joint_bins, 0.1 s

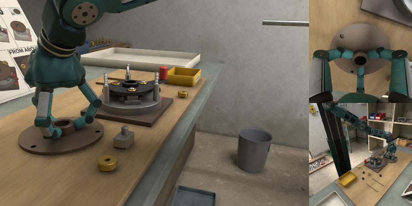R joints -58 48 24 -40 -53 -108, 425 441 21, -1 0 -100, -100 -8 1, 38, tips 0 -28 137, 23 14 136, -23 13 136. Torso joints 795. Base. Camera 21 681 237, 58 -74 -34, -78 -62 2

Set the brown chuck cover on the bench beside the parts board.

128 128 129 129 127 128 40 128 129 127 128 128 128 128 128 128 127 128 128 128
